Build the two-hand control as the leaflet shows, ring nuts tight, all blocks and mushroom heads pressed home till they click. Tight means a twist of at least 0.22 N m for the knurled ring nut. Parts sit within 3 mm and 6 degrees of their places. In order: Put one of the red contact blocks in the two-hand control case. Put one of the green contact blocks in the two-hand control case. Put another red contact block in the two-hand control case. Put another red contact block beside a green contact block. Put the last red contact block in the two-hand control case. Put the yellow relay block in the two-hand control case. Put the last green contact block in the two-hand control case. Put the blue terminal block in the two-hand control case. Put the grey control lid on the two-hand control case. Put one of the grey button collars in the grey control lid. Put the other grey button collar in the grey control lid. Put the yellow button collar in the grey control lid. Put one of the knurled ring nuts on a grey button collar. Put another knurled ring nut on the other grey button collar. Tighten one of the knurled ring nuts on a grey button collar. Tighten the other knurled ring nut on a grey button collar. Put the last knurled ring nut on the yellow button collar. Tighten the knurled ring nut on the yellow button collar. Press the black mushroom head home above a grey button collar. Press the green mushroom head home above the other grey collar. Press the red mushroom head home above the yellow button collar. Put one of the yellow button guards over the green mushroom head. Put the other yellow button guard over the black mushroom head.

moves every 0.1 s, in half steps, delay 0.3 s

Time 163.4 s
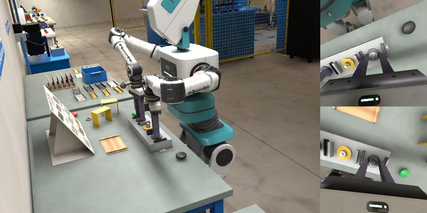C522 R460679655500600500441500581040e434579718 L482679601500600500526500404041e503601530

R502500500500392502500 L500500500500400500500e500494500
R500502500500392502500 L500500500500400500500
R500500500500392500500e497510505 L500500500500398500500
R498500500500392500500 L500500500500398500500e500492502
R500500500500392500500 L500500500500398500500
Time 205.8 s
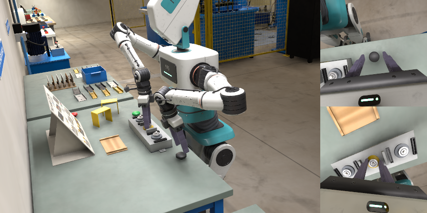C522 R471680629500600500515500599041e443569683 L510681568524597510537500407070e554610517

R500500498500396500500
R500500500500394500500e485526505
R500500500500394500500
R500500500500396500500
R500500500500396500500e490520504
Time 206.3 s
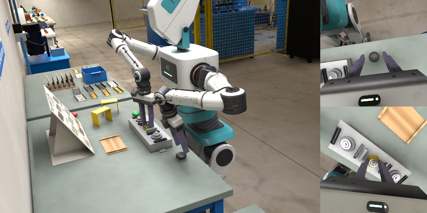C522 R471680628500600500418500557041e437577686 L510681568524597510537500407070e554610517

R500500500500394500500
R500500500500394500500
R500500500500396500500e492518501
R500500500500396500500
R500500500500394500500
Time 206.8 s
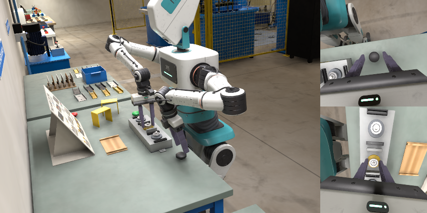C522 R471680629501600500408501461041e434584687 L510681568524597510537500407070e554610517

R500500500498394500500e494516503
R500500500498396500500
R500500500500396500500
R500500500500394500500e496514501
R498500500500394500500
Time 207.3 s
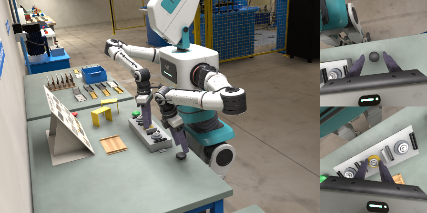C522 R471680628500600500484500401041e431589688 L510681568524597510537500407070e554610517

R500500500500394500500
R500500500500396500500e496514501
R500500500500396500500
R500500500500394500500e496510503
R500500500500394500500
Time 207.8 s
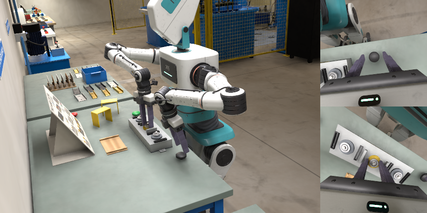C522 R471679629500600501576500434041e430594688 L510681568524597510537500407070e554610517

R500500500500402498500
R500500500500440498500e498506502
R500500500500480500500
hold
R500500500500500500481
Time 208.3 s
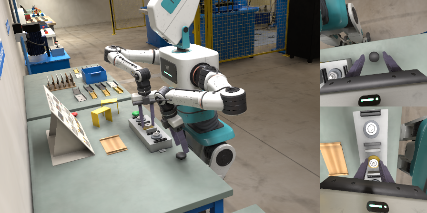C522 R471679629500600500598500517041e429598689 L510681568524597510537500407070e554610517

hold
hold
hold
hold
hold
hold
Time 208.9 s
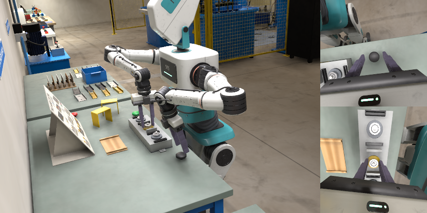C522 R471679629500600500596500526032e429597689 L510681568524597510537500407070e554610517

hold
R500500500500546500500
R500500500500590500500e504486499
R500500500500604502500
R498500500500606502500
R498500500500606500500
R498500500500604502500e506480497
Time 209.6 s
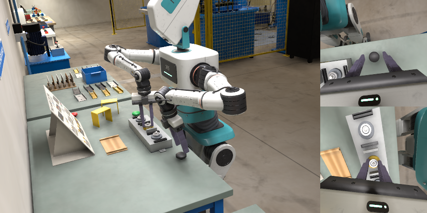C522 R471679629500600500600500492032e429596689 L510681568524597510537500407070e554610517

R498500500500606502500
R498500500500606502500
R496500501502606500500e506482497
R496500501502606500500
R496500503502606502500
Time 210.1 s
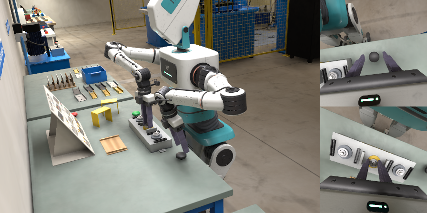C522 R471680628500600500546500411032e430592689 L510681568524597510537500407070e554610517

R496500503502604502500e509480494
R496500503502604502500
R496500503502606502500
R497500505502606502500e511476494
R497500505502606500500
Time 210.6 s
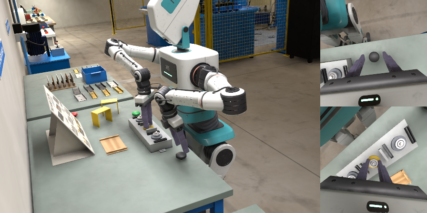C522 R471680628501600499450500414032e432588688 L510681568524597510537500407070e554610517

R499500504502606500500e511476494
R499500504504606499500
R499500504504606499500e515474492
R499500504502604500500
R501500504502604500500
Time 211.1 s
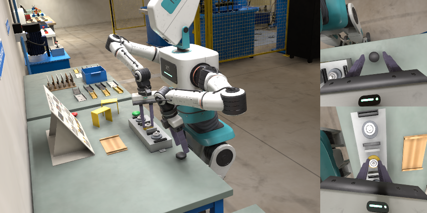C522 R471680628500600499400500497032e434582687 L510681568524597510537500407070e554610517

R501500504502606500500e517472493
R501500504500606500500
R501500504500606500500e521470493
R501500504500606498500
R502500502500604498500e527468490
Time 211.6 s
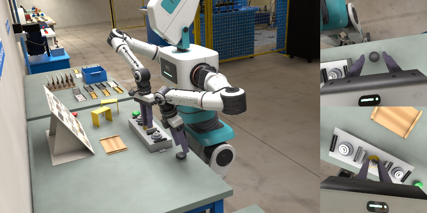C522 R471680628500600500444500583031e438575685 L510681568524597510537500407070e554610517

R502500502500604500500
R502500502500598500510
R502500502500560500509
R500500500500520500500
R500500500
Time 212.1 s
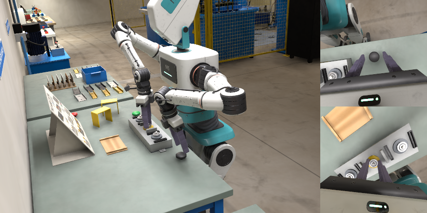C522 R471680628500600500541500591031e445567682 L510681568524597510537500407070e554610517

R500500500500500500500
hold
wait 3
R500500500500454500500
R500500500500410500500e475526510
R498500500500396500500
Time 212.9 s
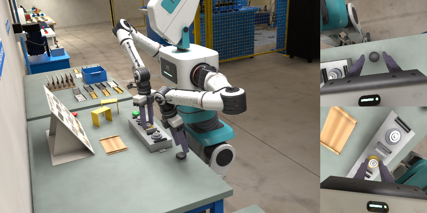C522 R471680629500600500564500577040e447565682 L510681568524597510537500407070e554610517

R500500500500394500500
R500500500500394500500e477528508
R500500500500394500500
R500500500500394500500
R500500500500396500500e485526507
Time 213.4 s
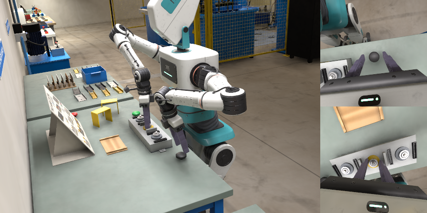C522 R471680628500600500495500600041e441572684 L510681568524597510537500407070e554610517

R500500500500396500500
R500500500500394500500
R500500500500394500500e490520502
R500500500500394502500
R500500498500394500500
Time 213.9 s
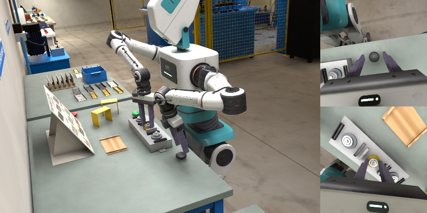C522 R471680629500600500418500557041e436579686 L510681568524597510537500407070e554610517

R498500500500396500500e490522504
R498500500500396500500
R502500500500394500500e492516503
R500500500500394500500
R500500500500394500500
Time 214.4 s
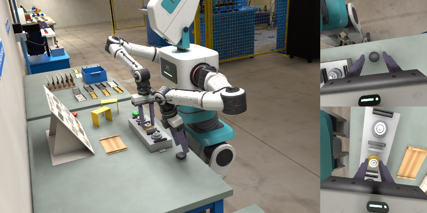C522 R471680628500600500413500451041e433586687 L510681568524597510537500407070e554610517

R500500500500394500500e494514503
R500500500498394500500
R500500500500394500500
R500500500500394500500e496512501
R500500500500394500500
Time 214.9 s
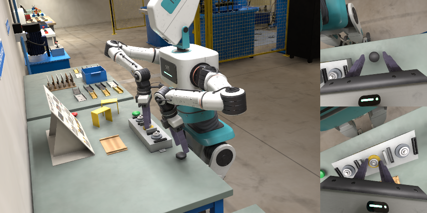C522 R471680628500600501496501400041e431591688 L510681568524597510537500407070e554610517

R500500500500396500500
R500500500500396500500e496512503
R500500500500394500500
R500498500500394500500e496510503
R500500500500402498500
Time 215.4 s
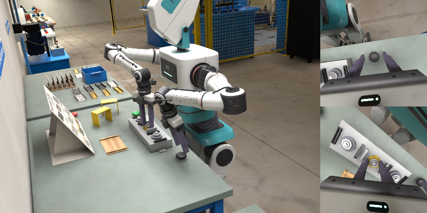C522 R471680628500600500583500444041e429595688 L510681568524597510537500407070e554610517

R500502500500440498500
R500500500500480500500
hold
R500500500500500500481
hold
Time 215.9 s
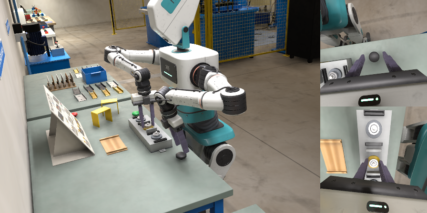C522 R471680629500600500596499527040e429598689 L510681568524597510537500407070e554610517

R500500500
hold
hold
hold
R500500500500542500500e504490497
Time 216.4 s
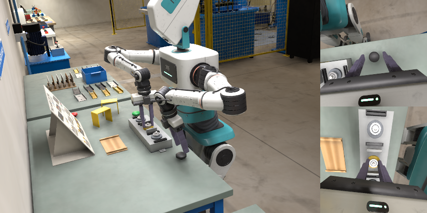C522 R471679629500600500596500528032e429598689 L510681568524597510537500407070e554610517

R500500500500584500500
R500500500500598500500
R498500500500600500500e504484499
R498500500500600500500
R498500500500600500500
R498500500502600500500
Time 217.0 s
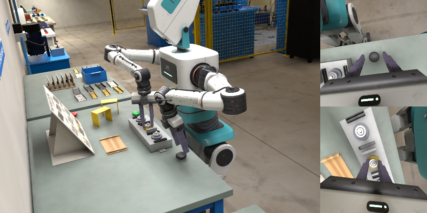C522 R471680629500600500598500478032e429597689 L510681568524597510537500407070e554610517

R498500500502598500500e507480495
R496500501500600502500
R496500501500600502500
R496500501502600502500
R496500503502600502500e506482497
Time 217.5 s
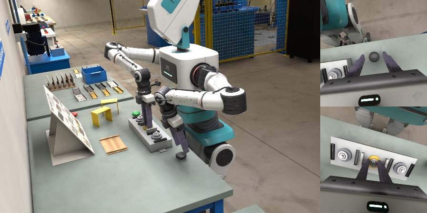C522 R471680628501600500539500408032e430592688 L510681568524597510537500407070e554610517

R496500503502600502500
R496500503502600500500e508480497
R496500503502598500500
R497500505502598502500
R497500505502600500500e512478496
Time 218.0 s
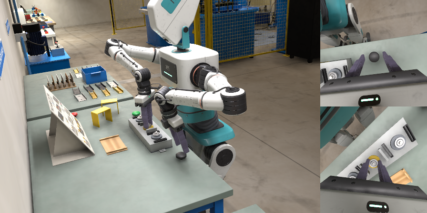C522 R471680628500600500447500415031e432589688 L510681568524597510537500407070e554610517

R499500504502600500500
R499500504502600500500
R499500504502600500500e511478494
R499500504502600500500
R501500504502598500500e515476492
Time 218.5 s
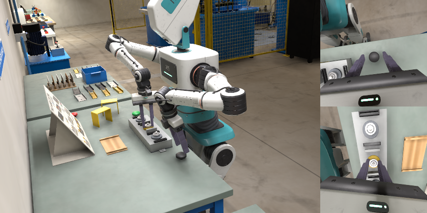C522 R471680628500600499400500494031e434583687 L510681568524597510537500407070e554610517

R501500504502598498500
R501500504502594498510e515476495
R501500504502558498509
hold
R501500504502504500500
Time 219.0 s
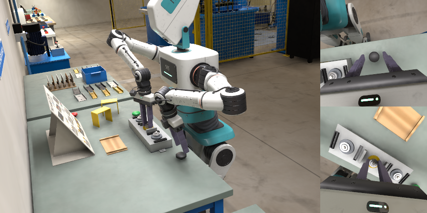C522 R471680628500600499437500578032e437577686 L510681568524597510537500407070e554610517

hold
R502500500500500500500
hold
R500500500
hold
